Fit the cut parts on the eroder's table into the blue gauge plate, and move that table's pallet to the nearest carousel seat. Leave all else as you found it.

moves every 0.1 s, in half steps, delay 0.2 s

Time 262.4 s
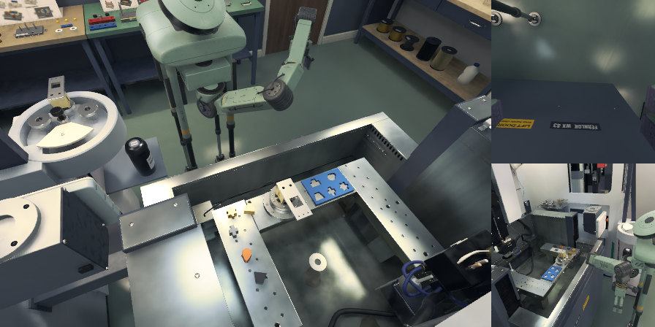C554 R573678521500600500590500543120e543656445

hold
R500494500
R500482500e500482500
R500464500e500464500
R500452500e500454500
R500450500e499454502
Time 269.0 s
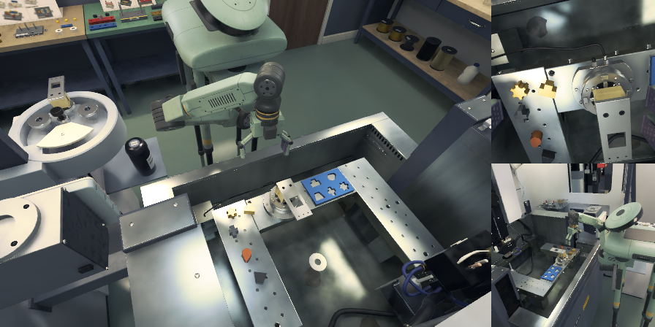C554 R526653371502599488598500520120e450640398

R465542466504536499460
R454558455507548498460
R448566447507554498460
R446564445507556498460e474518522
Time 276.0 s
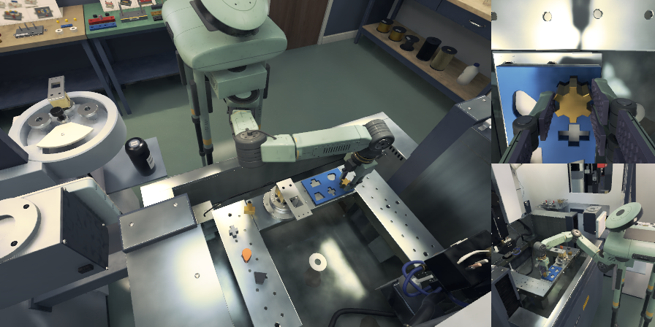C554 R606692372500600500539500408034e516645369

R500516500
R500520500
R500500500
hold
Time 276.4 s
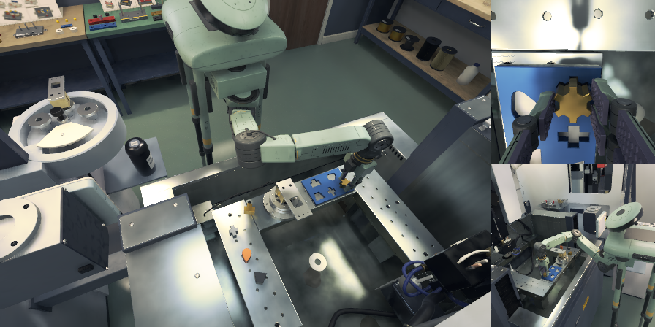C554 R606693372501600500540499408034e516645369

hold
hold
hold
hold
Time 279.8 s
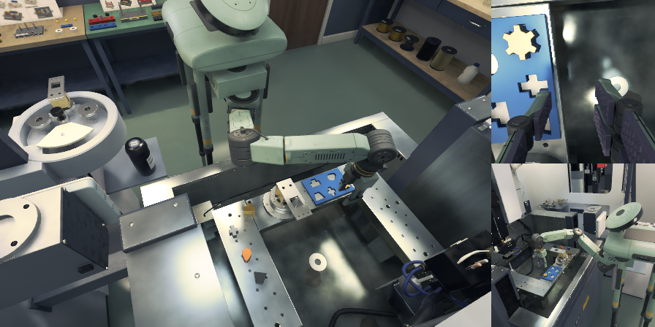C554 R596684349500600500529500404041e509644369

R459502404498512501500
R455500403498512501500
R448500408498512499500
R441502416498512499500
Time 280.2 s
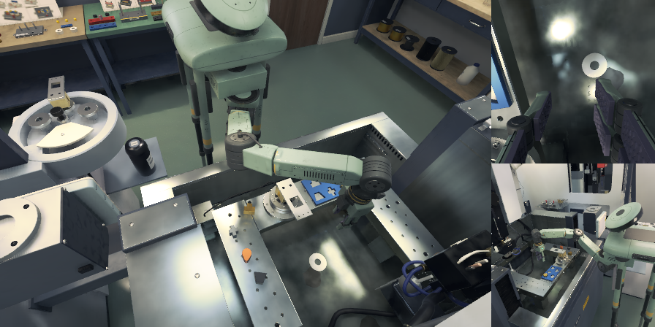C554 R586685328500600500520500402041e509647368

R427504429499514502500
R416504443499514502500
R407502453498512499500
R403502460498512499500
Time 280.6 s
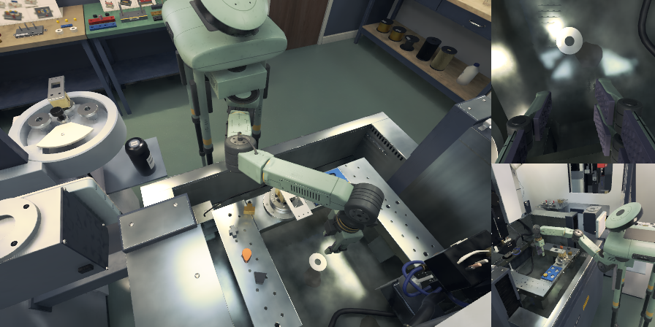C554 R572685311500600501510501400041e505649367

R402502464500512500500
R400500464500512500500
R404500465499512502500
R400500464499514502500
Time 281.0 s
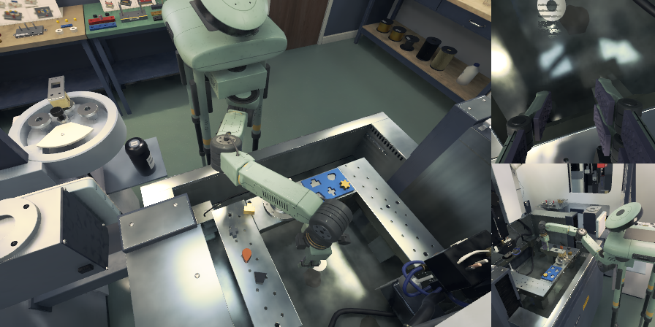C554 R551686302500600500501500400041e493649368

R411500469500512500500
R421502471500510500500
R442514477499506502500
R461526484499504502500
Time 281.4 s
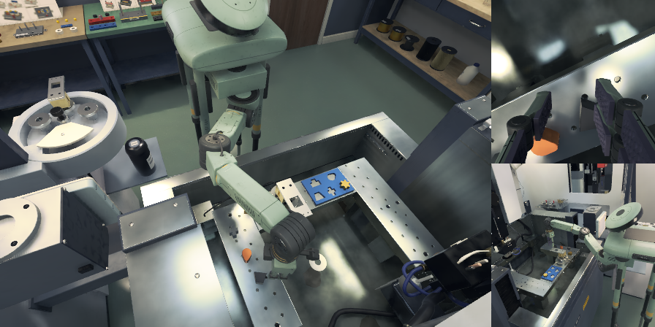C554 R531686295500600500492500400041e487650370

R479526493
R494518498
R500508500
hold
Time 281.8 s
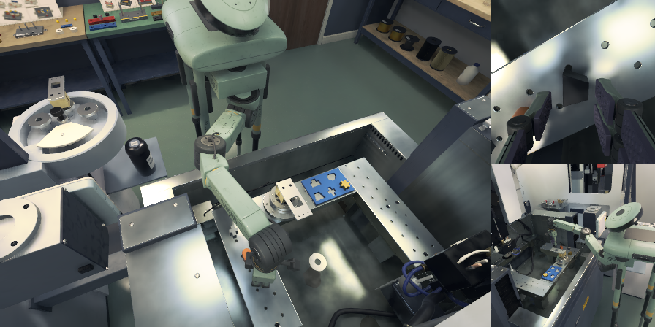C554 R523690292500600500489500401041e484652369

R500500500
hold
R502502501
R502508499
R503516495498502499500
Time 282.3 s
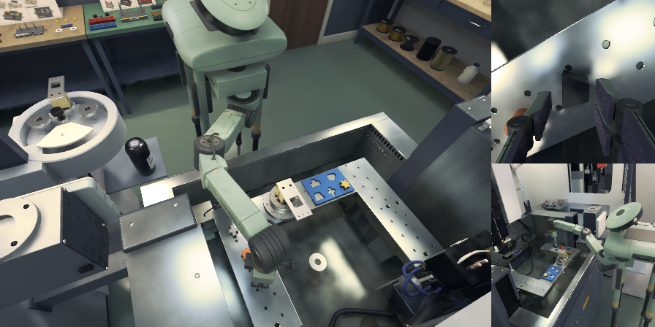C554 R523691292500600500489500401041e484653369

R503520497
R500520500
R500516500
R501510498
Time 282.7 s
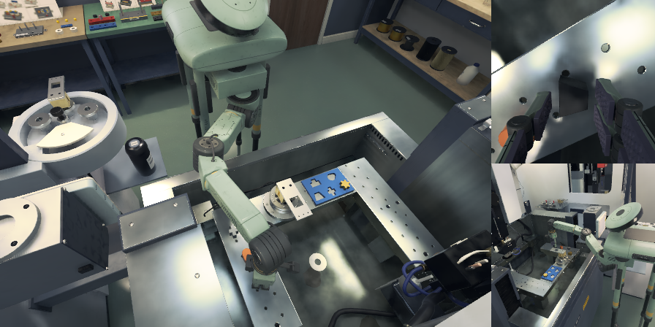C554 R524695291500600499488499401041e483654369

R501506498
hold
hold
R500498500500500500477
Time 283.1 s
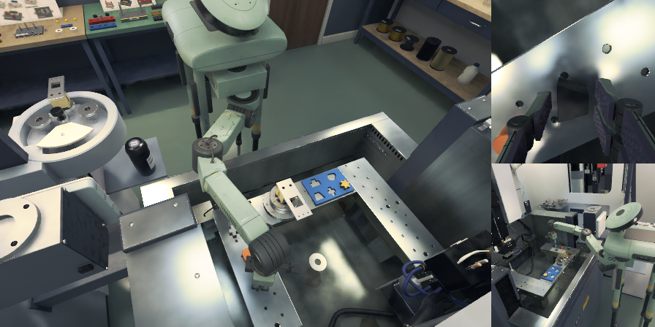C554 R524696291500600499488499401041e482655369

hold
R500500500
hold
hold
hold
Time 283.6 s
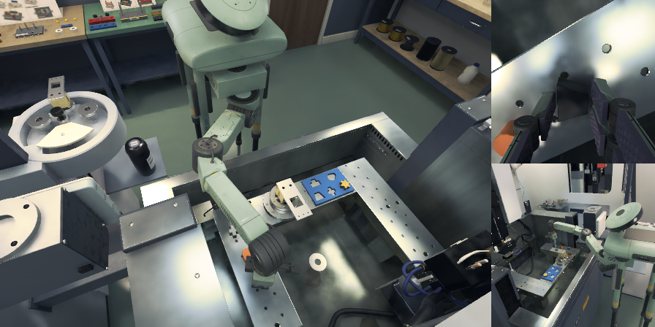C554 R524696291500600499488499401028e482655369

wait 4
R500502500
hold
hold
R500486500
R502466501
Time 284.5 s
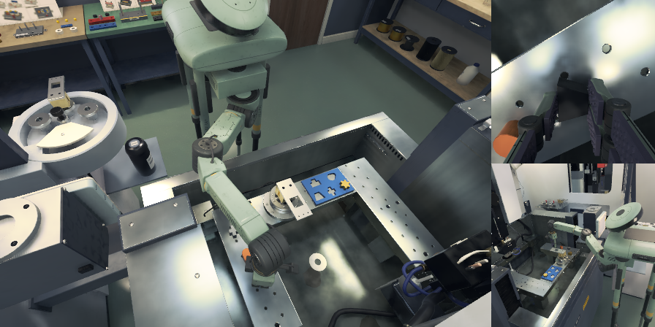C554 R524696291500600499488499401027e482655369

R515438506500510500500
R533426515500524500500
R564448525500546500500
R589480531500564500500
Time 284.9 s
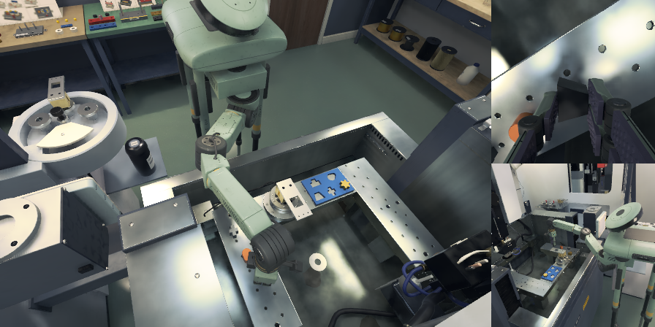C554 R527685292500600500480500402027e487650369

R602498537500572500500
R601498539501574498500
R601498541501574498500
R599500540501574498500
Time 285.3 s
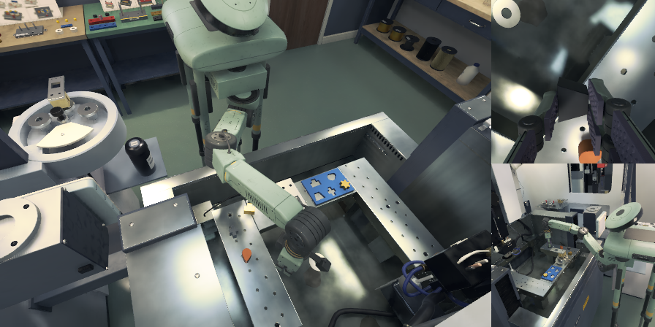C554 R548683300500600499434499424027e495647369

R603500541500576500500
R600498543500576500500
R593498555501578498500
R577500568501580498500
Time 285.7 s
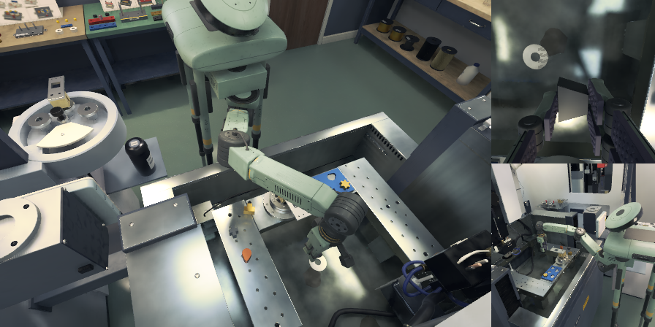C554 R569683309500600500404500471027e506644369

R557500583500580500500e496486507
R540500593500578500500e481498501
R524500597501576498500e471500501
R513500601502576499500e467506500
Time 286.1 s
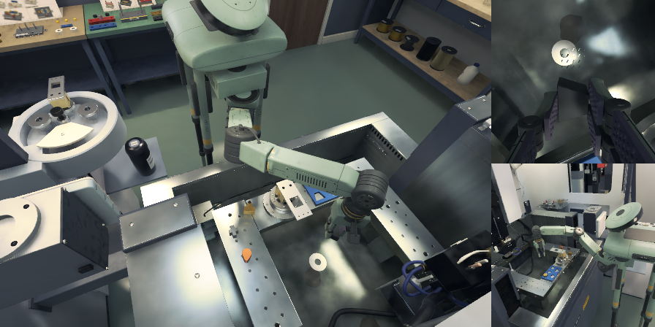C554 R583683327500600499404500529027e506642370

R498500603502578499500e461506500
R484500599502574499500e456506503
R476502591502566499500e456492511
R475510578502556501500e459484516
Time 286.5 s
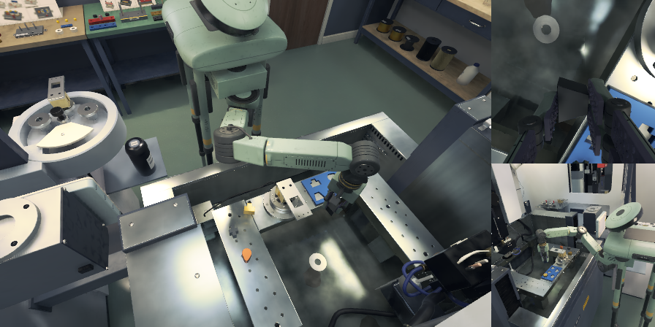C554 R583684348501600499435501576027e498642371

R482524553504538501500
R490536529502522501500
R496532509502510501500
R499520502
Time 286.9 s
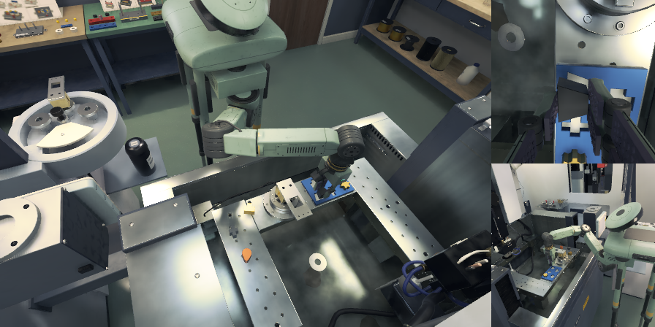C554 R580689360500600499460501592027e491640373

R500510500
hold
hold
hold
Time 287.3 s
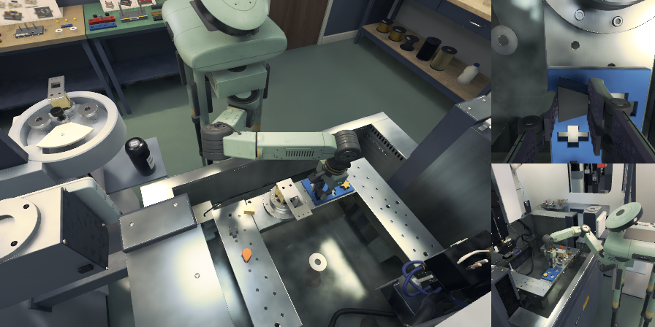C554 R580692361500600500461500592027e491641373

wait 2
R501498502
R503498505500502500500
R503502505
R501506502
R499508502
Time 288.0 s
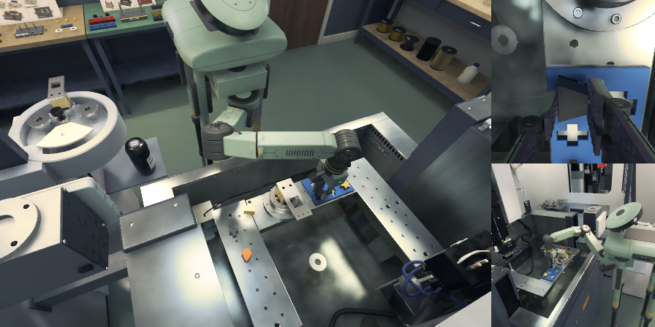C554 R580692361500600500462500592027e491641373

R499508502
R499510502
R500514500
R500516500
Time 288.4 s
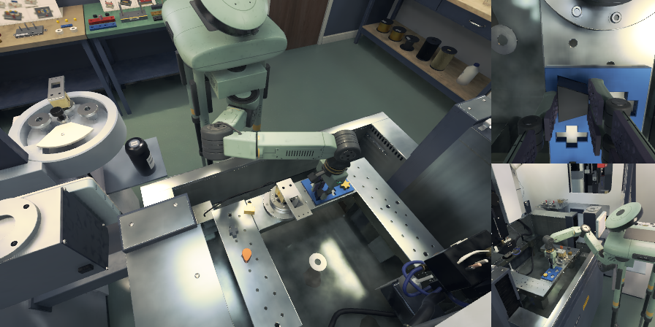C554 R580693361500600499462501592027e491641372

R500512500
hold
hold
R500502500500500500515
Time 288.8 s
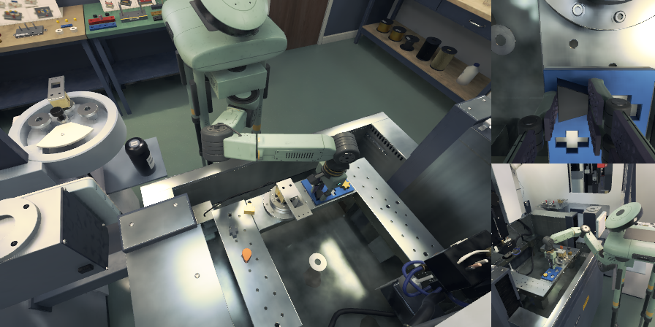C554 R580695361500600500462500592027e491642372

R499500502500500500507
hold
hold
hold
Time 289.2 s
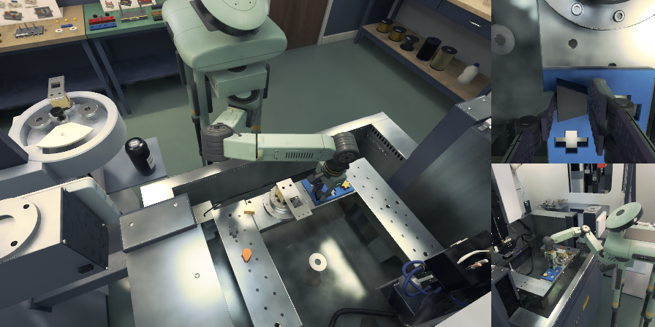C554 R580695362500600500462500592039e491642372

hold
hold
hold
R500484500
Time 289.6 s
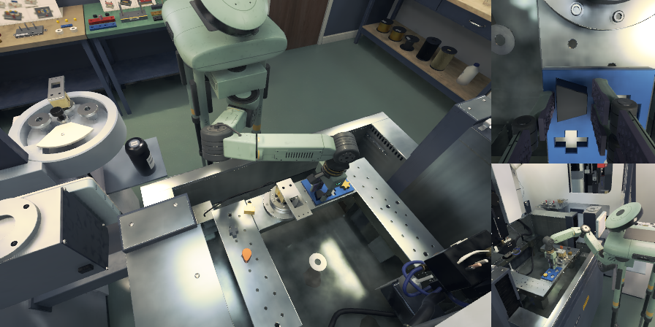C554 R580695362500600500462500592035e491642372

R498462499500500500516
R492436498500494500500
R485418496500484500500
R467408491500474500500e488484513
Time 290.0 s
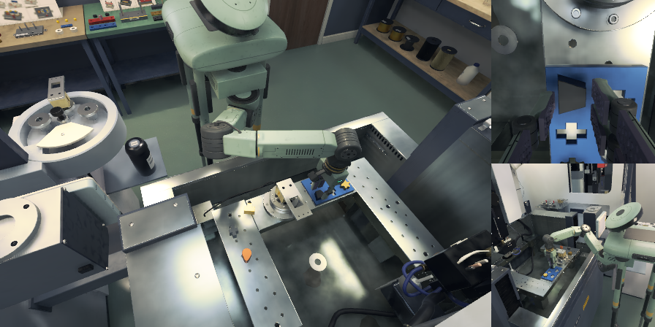C554 R579687361500600500460500592039e491639374

R450412487500464500500e477492510
R426434481500458500500e456504511
R410460479499458502500e439516511
R399480476501460502500
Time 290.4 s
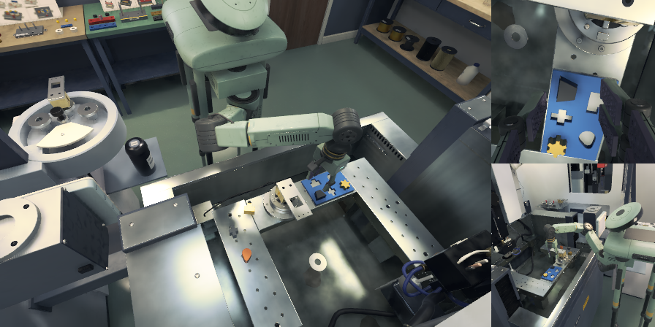C554 R569669359501600499439501579051e485637377

R399494476501462502500
R397500475500462500500
R395500475500462500500e425518534
R393504474499462502500e425500549
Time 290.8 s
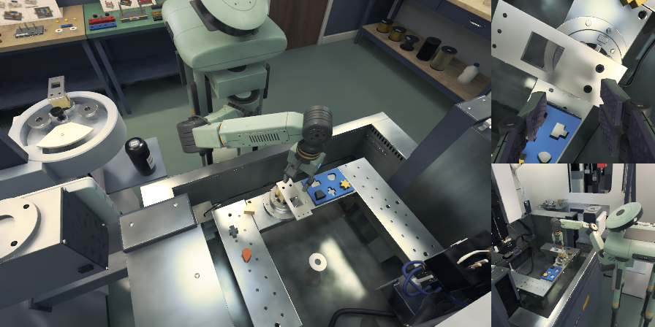C554 R547666354501600500419501559051e469644380

R396512477499462502500e431498552
R407534478499458502500e435508549
R418558481501456502500e442524539
R446574486501460502500e455522532
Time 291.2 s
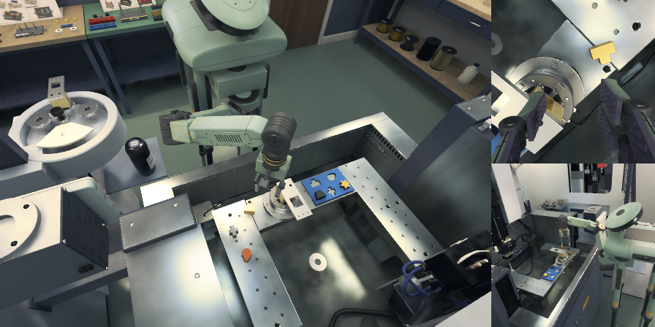C554 R526670348501600499405501532051e454645390

R470578490500468500500e466526520
R485570496498480499500
R494554500500490500500
R498536501
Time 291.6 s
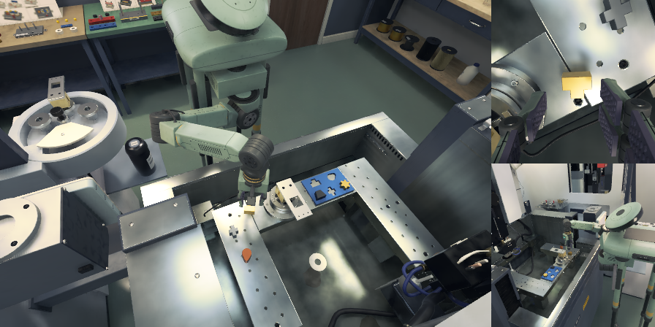C554 R517685346501600500400501509051e446651395

R499522502
R500510500
R500504500
hold
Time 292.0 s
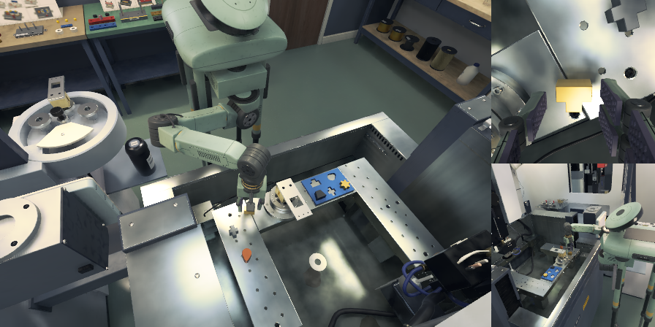C554 R517691346500600500400500507051e444654395

hold
R500508500500498500500
R498518499
R498522499
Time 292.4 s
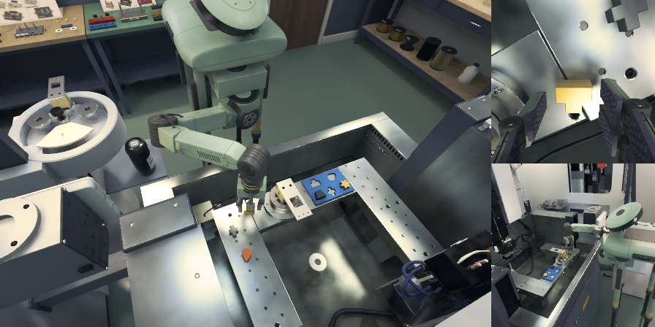C554 R517692346500600500400500507051e444655395

R500520500
R500516500
R500508500
hold
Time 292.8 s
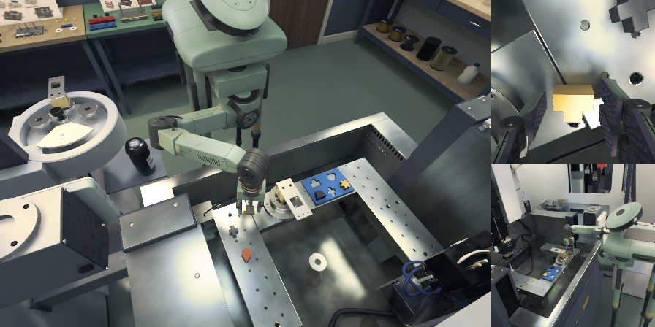C554 R517696346500600500400500506051e443657395

hold
R500500500500500500477
hold
hold
hold
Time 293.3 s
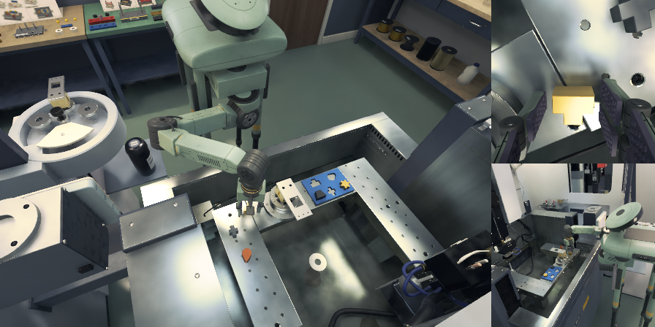C554 R517697346500600500400500506048e443657395

hold
hold
hold
hold
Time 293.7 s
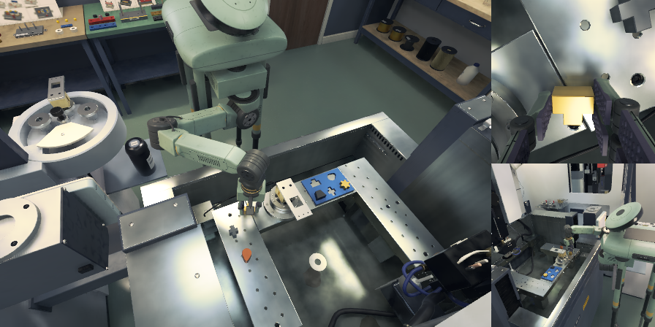C554 R517697346500600500400500506037e443657395

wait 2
R500482500
R499462502
R503438519500498500500
R508426539500494500500
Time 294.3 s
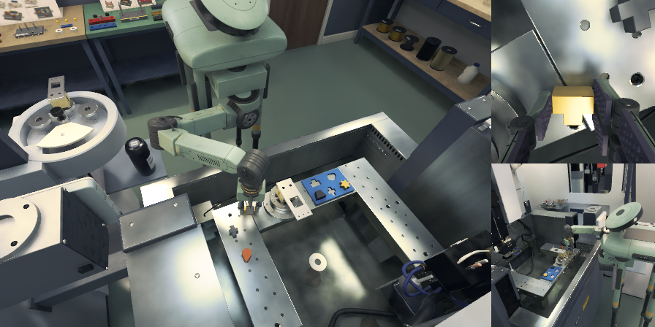C554 R517694346500600500400500506037e444655395

R515450570500490500500
R522482597500486500500
R530500607500484500500
R541500606502482501500
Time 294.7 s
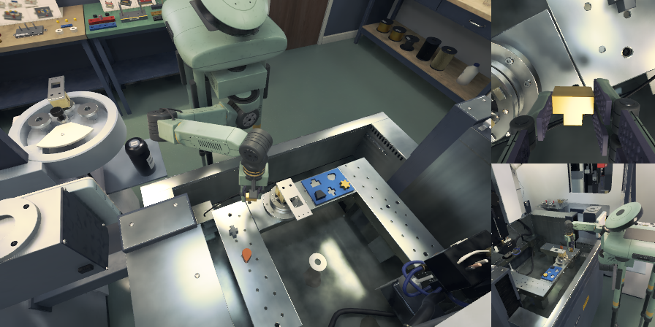C554 R519683358500600499400500501037e443650399

R559498590502482501500
R580498575502482501500e543474464
R594500553502482499500
R599500534502484499500
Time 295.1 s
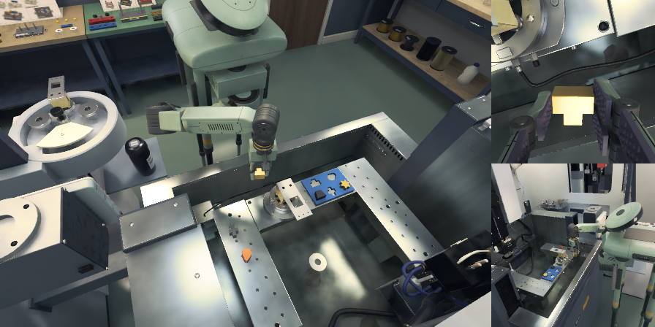C554 R529683378500600499401500488037e447645398

R607500511502484499500e592482431
R610500491501482498500e604504420
R610500475501482498500e605504430
R606500466501484498500e602494450
